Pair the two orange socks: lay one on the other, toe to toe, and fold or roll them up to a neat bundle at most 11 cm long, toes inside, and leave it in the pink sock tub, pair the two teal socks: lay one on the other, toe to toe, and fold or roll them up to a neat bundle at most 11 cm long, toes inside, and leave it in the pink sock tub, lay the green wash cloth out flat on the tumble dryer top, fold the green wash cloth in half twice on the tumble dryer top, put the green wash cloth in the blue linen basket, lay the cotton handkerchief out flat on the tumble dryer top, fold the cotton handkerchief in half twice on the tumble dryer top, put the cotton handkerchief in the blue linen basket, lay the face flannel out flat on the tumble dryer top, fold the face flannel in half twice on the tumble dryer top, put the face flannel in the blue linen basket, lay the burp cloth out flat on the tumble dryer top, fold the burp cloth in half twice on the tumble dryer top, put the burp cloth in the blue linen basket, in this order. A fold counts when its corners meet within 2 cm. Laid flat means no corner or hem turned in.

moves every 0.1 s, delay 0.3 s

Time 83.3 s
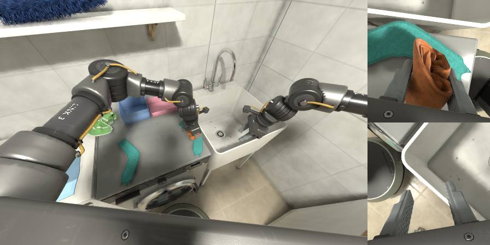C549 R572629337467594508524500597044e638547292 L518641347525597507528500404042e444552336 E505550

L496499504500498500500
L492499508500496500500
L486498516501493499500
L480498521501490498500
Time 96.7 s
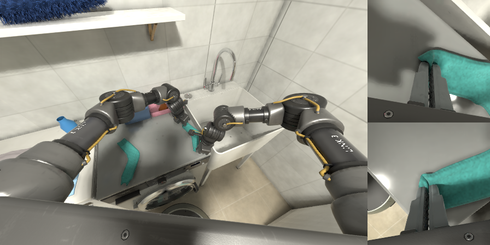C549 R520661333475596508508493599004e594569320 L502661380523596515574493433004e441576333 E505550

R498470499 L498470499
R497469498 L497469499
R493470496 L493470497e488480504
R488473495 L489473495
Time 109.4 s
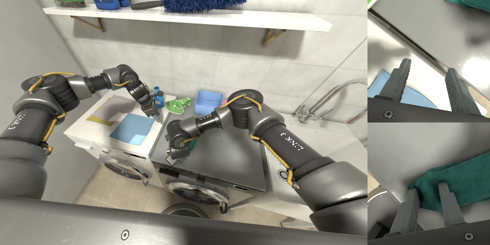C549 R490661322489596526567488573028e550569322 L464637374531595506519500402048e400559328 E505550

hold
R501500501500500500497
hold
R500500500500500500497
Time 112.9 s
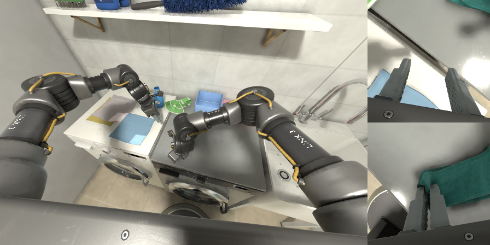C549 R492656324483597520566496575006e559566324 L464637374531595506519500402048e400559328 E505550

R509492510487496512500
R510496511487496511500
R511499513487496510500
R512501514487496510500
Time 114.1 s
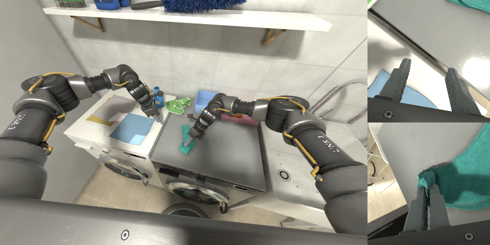C549 R504653337446577466541559569006e584573321 L464637374531595506519500402048e400559328 E505550

hold
R500499499500500500515
R499498498500500500513
R499498498
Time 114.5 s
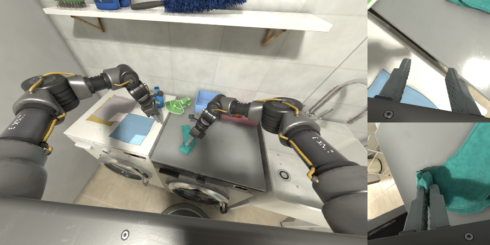C549 R505655338445575463539563567005e582575321 L464637374531595506519500402048e400559328 E505550

R499497497500500500516
R499497497
R499497497500500500513
R498497497
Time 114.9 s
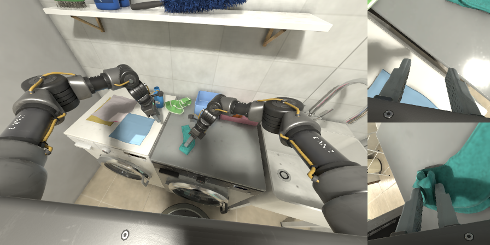C549 R504654338445575463540562567018e582575321 L464637374531595506519500402048e400559328 E505550

hold
R500499500503501498500
R503501503506502496500e506493501
R506502507509502494500
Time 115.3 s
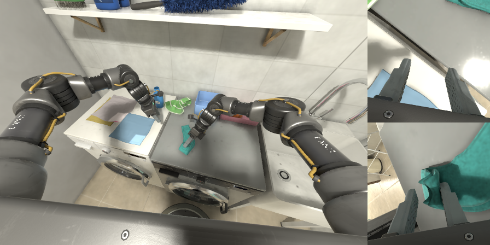C549 R503653336445575463539563567031e583574321 L464637374531595506519500402048e400559328 E505550

R508503510511503492500
R509502512512504491500
R510502513513504490500
R512501514513504490500
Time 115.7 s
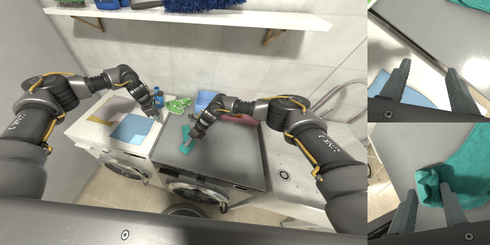C549 R505654339450582472545553572031e585572321 L464637374531595506519500402048e400559328 E505550

R513500514513504490500
R512497513512504491500
R510492510511504491500
R507486508509503492500
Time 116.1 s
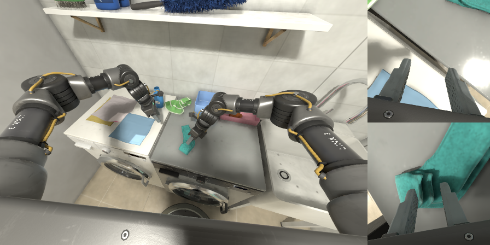C549 R510654344460591491556532577031e587568322 L464637374531595506519500402048e400559328 E505550

R504483505507502494500
R502485503505502496500
R502489501503501497500
R501494501e498492501
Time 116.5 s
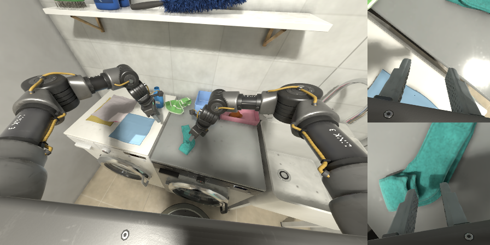C549 R513650348472596506562513577031e586563322 L464637374531595506519500402048e400559328 E505550

Re498494501
hold
hold
R503497498
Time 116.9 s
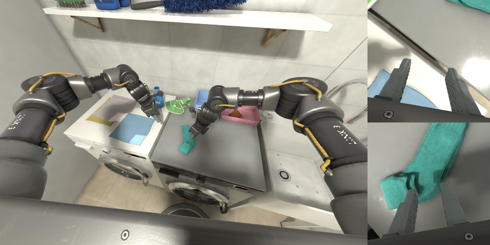C549 R514646349475596510564508577031e586558323 L464637374531595506519500402048e400559328 E505550

R507494495501500500500 L501500501
R514491491502500499500 L503500501
R520488487503500499500 L506500501
R523486485503500499500 L509501501e508497504
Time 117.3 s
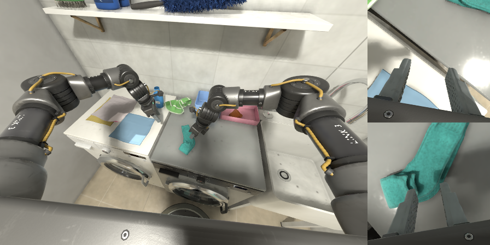C550 R515646348475596510563508577031e586557323 L464637374531595506519500402048e400559328 E505550

R524487484503499499500 L512501502
R523488483503499499500 L514501503
R523490482503499499503 L515502502
R523491480502499500500 L517503502499500501500
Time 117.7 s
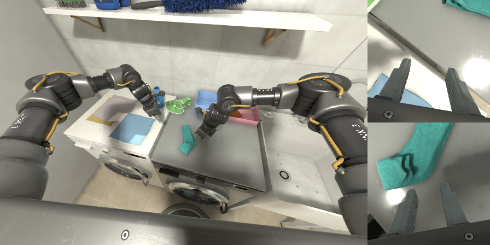C549 R523641343476596515563504577031e594554321 L467637375531595506519500402048e402559329 E505550

R523492479502498500506 L520504503
R523493478501497501500 L525505503498501501500
R522495478501496501500e526495486 L529506503
R520495478501496501500 L531506502498500500500
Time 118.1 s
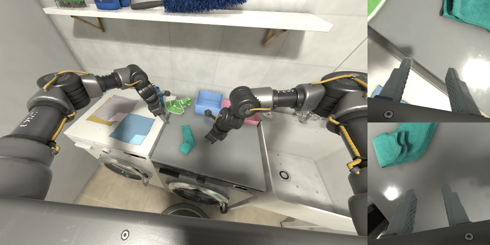C549 R533636335477595518562500578037e605551317 L474638376530595505519499402048e408559331 E505550

R518495478501497501506 L530507502498500501500
R518496479500497501500 L530509501497501501500
R518498480500496502500 L530511499
R517499482500496501500 L528514497498501501500
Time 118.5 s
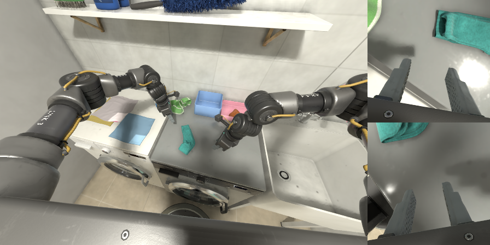C549 R541634326474595519558499581043e616549311 L485641377529596502518496402048e420560334 E505550

R516500483500496500500 L525517495497501501500
R513500486500496500500 L521520495497501500500
R509500489500497500500 L516521495497500500500
R505500493500498500500 L511518497498500500500
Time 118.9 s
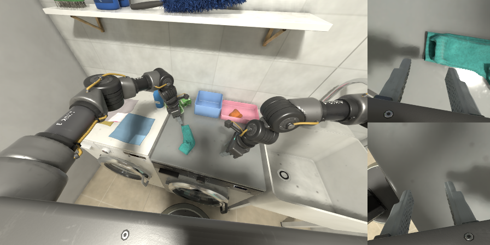C549 R549633318472594518554500584043e626550304 L498646377528596497517492402048e435563336 E505550

R503500497500499500500 L506512499
L501506500
L500502500500500500500
hold
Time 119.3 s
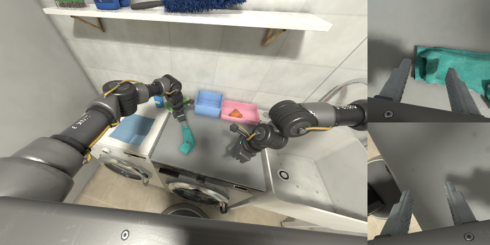C549 R553633314471594517551500586043e631550300 L504654375528596493516489402048e447568334 E505550

hold
L499501500
L499503500
L500506500
L500508500
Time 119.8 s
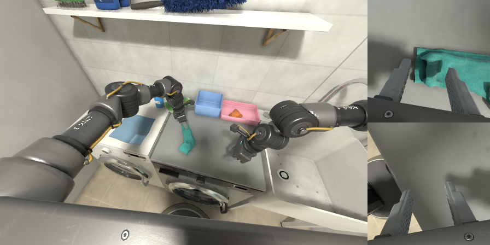C549 R553633314471594517550500586043e632550299 L504655375528596493516488402048e448569334 E505550

L500509499
L500509499
L500507500
L500504500
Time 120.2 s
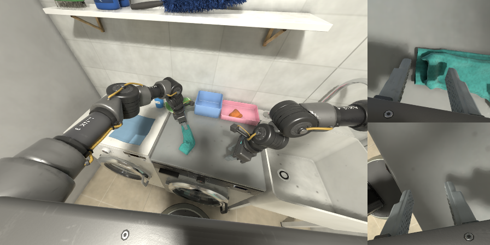C549 R553633314471594517550500586043e632550299 L504657375528596493516488402048e449570334 E505550

L500502500
hold
hold
L500502499499500500497
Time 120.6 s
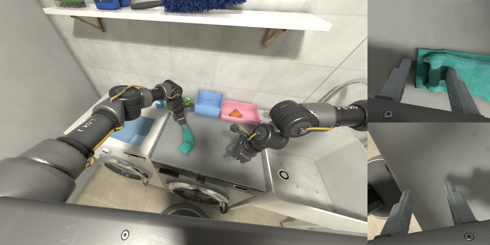C549 R553633314471594517550500586043e632550299 L504660375528596494516489402048e450572333 E505550

L500502498
L501502497
L501502496499501500497
L501501496
L501501495499500500497
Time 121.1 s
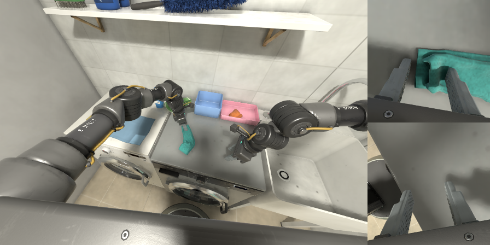C549 R553633314471594517550500586043e632550300 L504660375528596494517489402046e450572333 E505550

L501501495
L501501496500500500497
L501501496
L501501496499500500497
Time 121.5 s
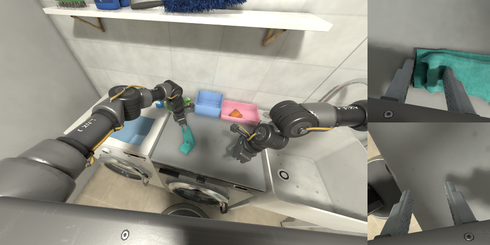C549 R553633314471594517550500586043e632550299 L504660374528596493516489402041e449572333 E505550

L500501496
L500501496499500500497
L501501496
L501501496500500499497
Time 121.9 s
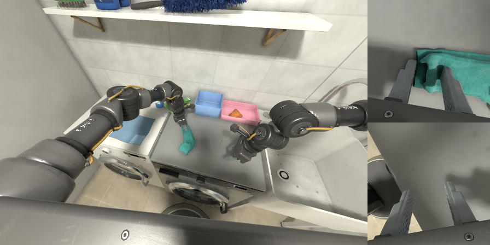C549 R553633314471594517550500586043e632550299 L505660373527596494516489402035e448572333 E505550

L501501496
L500500497500500500497
L500500497
L500500497499500500497
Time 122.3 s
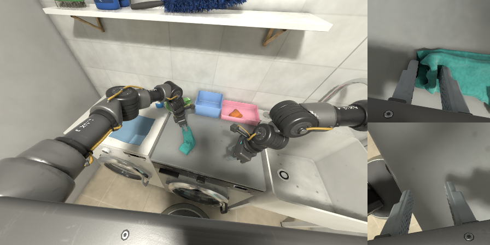C549 R553633314471594517550500586043e632550299 L505660372528596493516489402030e447573333 E505550

hold
L500500500500500500497
hold
L500500500500500500497
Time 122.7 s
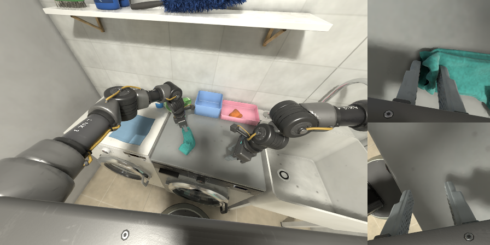C549 R553633314471594517550500586043e632550299 L505660370528596493516488402024e446573333 E505550

L500500499
L500500499500500500497
hold
L500501500500500500497
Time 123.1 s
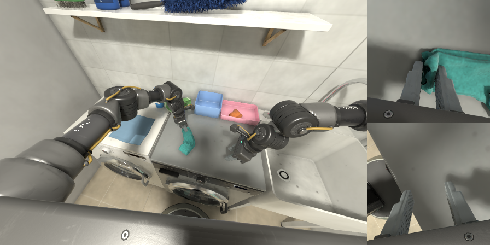C549 R553633314471594517550500586043e632550299 L505660370528596493516488402018e446573333 E505550

hold
L500501500500500500497
L500500500
L500500500500500500497
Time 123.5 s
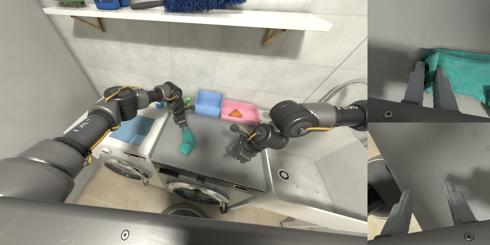C549 R553633314471594517550500586043e632550299 L505660370528596493516488402013e446573333 E505550

hold
hold
hold
hold
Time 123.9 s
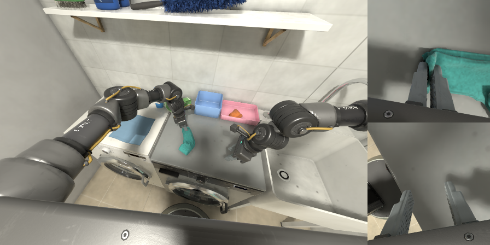C549 R553633314471594517550500586043e632550299 L505660370528596493516488402006e446573333 E505550

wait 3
L500498500502500500500
L500495499503500500500
L500490497505499501500e486492503
L501485496507498501500
L501484494509497502500
L501486492511497502500
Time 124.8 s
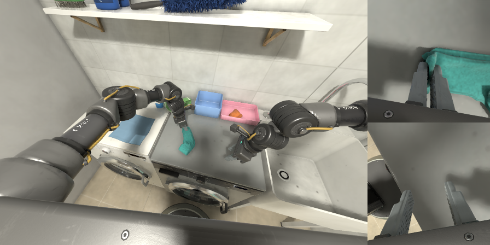C549 R553633314471594517550500586043e632550299 L505659370527596495516490402006e444573334 E505550

L502489490514496503500
L502491489515496503500
L502493488516496503500
L503495488516496503500
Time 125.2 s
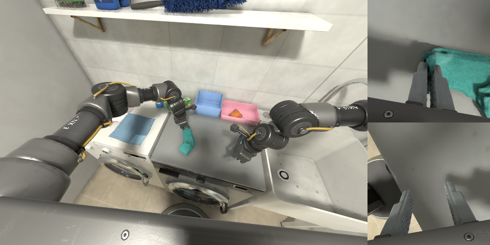C549 R553633314471594517550500586043e632550299 L505654367525597508520503402006e436569335 E505550

L503498487516496503500
L503501486516496503500
L502503487515495504500
L503505488515495503500e528504498
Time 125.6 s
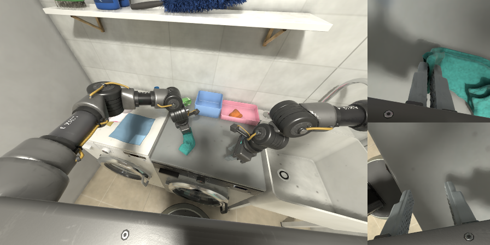C549 R553633314471594517550500586043e632550299 L506650363519593531525526407006e434569335 E505550

L503507489514496503500e532502497
L502508490512497503500e533501496
L501508493509498502500e526500497
L501506496505499501500e518499497
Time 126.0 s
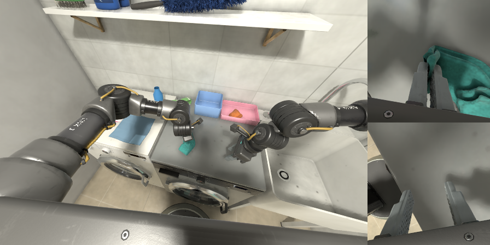C549 R553633314471594517550500586043e632550299 L508651357513584553530547417006e443571334 E505550

Le509499498
hold
L499500500500500500500
hold
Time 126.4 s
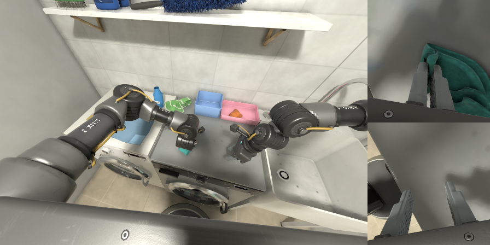C549 R553633314471594517550500586043e631550299 L508654354509576564531559425006e453571333 E505550

L500500500501500500515
L500500500500500500507e503496500
L499499501500500500512e503492501
L499498503
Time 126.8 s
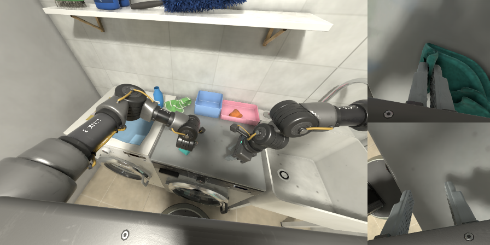C549 R553633314471594517550500586043e632550299 L508654354509576564531559426006e454571333 E505550

L499498503500500500513
L498498503
L498497502500500500506
L498497503
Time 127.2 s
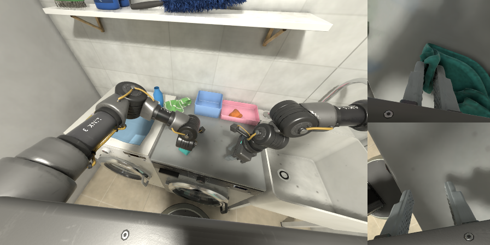C549 R553633314471594517550500586043e632550299 L508654355509576564531560426021e454569333 E505550

L499497503
L500498500498500500500
L501500495495501499500
L502501491491502498500
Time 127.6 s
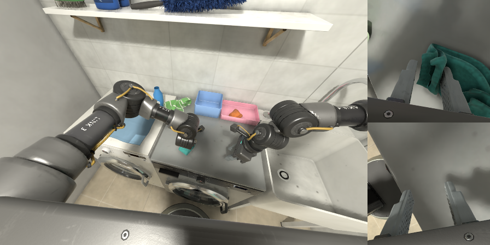C549 R553633314471594517550500586043e632550299 L507653356508576564531560426032e453568333 E505550

L503502487488503497500
L503501486486504497500
L503500487485505497500
L503499489484505497500
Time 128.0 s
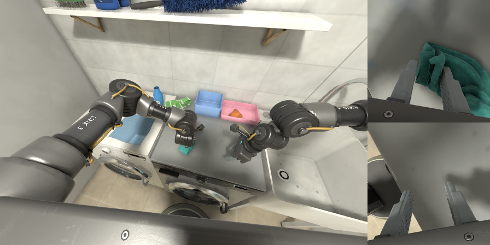C549 R553633314471594517550500586043e632550299 L508653354511582557530552420032e450567334 E505550

L502499491484504497500e483494502
L501495495485504497500
L500491498486504497500
L500487501487504497500
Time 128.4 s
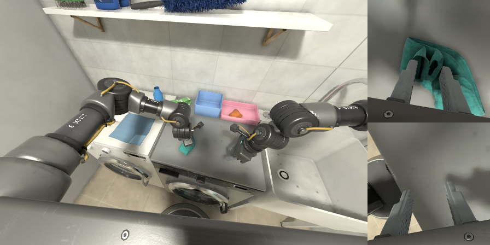C549 R553633314471594517550500586043e632550299 L509653348518591537526532409032e442566335 E505550

L499485504488503498506
L498488508488502498500
L497494512488502498503
L497497515489501497500
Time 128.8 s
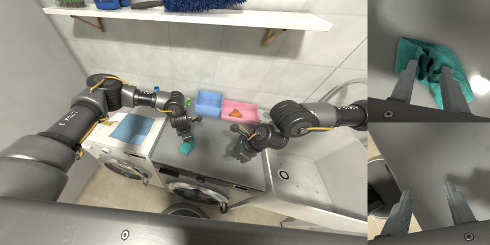C549 R553633314471594517550500586043e632550299 L509649348523596517522512403032e436563336 E505550

L497498516491501498500
L497499516493501498500
L497499515494500499500
L498499512496500499500
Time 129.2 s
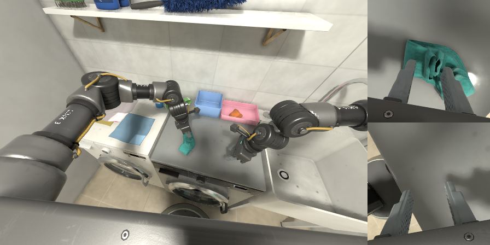C549 R553633314471594517550500586043e632550299 L508646353527596501520495402036e434561336 E505550

L499500508497500499500
L499500503499500500505
L499500501
L500500500500500500500
